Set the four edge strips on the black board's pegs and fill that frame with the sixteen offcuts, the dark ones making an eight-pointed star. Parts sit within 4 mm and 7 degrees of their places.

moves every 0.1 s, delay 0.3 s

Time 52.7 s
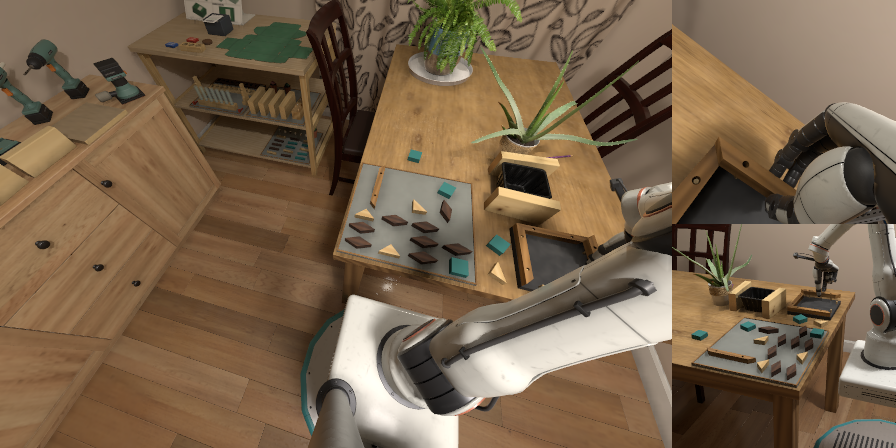C558 R686652311501600500597499476015t521548677i533585678m509584678r486561579l469560572e576534270

R500500499
hold
R501500499
hold
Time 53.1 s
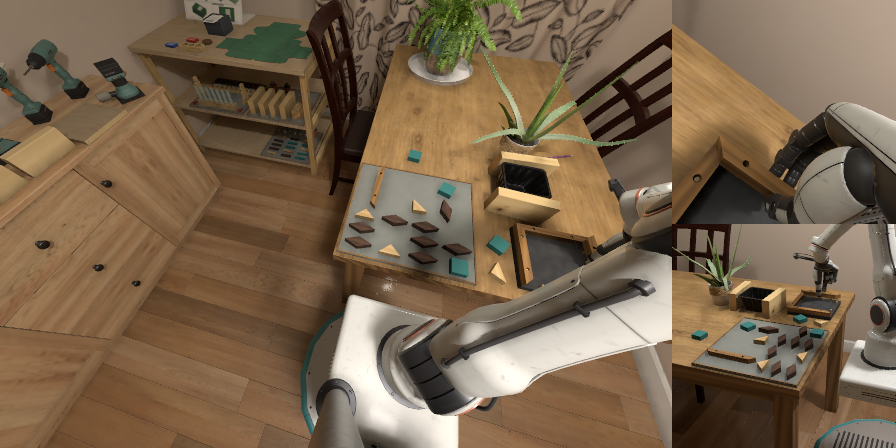C558 R686652311501600500597499476015t521548677i533585678m509584678r486561579l469560572e575534270

R500500501
R499501501
R498501501
R498502501
hold
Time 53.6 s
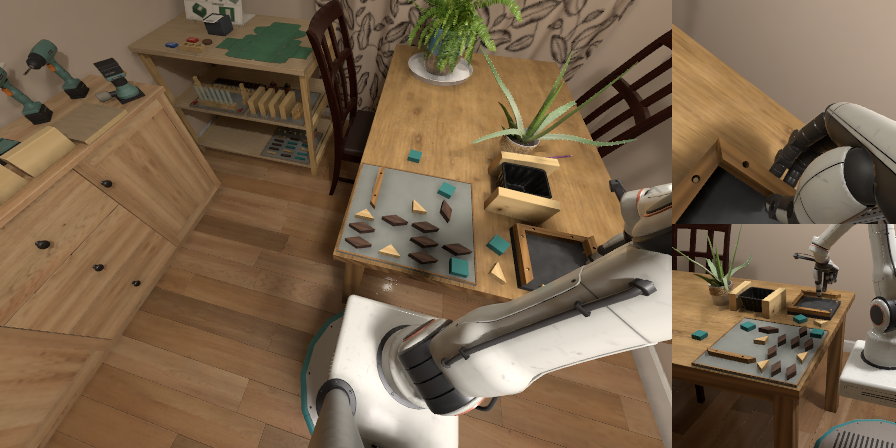C558 R686652311501600500597499476015t521548677i533585678m509584678r486561579l469560572e576534270

hold
R499499500
R499496500
R500496500
R500498500
